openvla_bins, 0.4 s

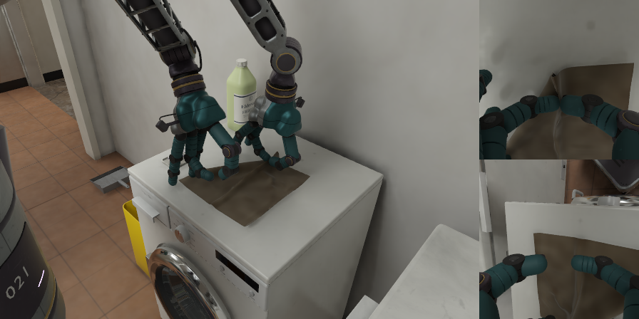R -58 52 932, 28 95 13, -66 9 75, 37, tips 0 -34 208, 37 164 207, 0 32 211, -37 163 208. L 93 8 1104, -7 77 63, 71 49 -52, 0, tips 0 16 207, 37 -125 232, 0 -11 211, -37 -124 232. Camera 1506, 0 -83 -56

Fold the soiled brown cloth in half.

130 129 143 171 110 153 50 128 128 128 128 128 128 128 128 128 128 130 127 128 127 128 128 128 128 0 128 128 128 128 128 128 128 128 128 128 128 128
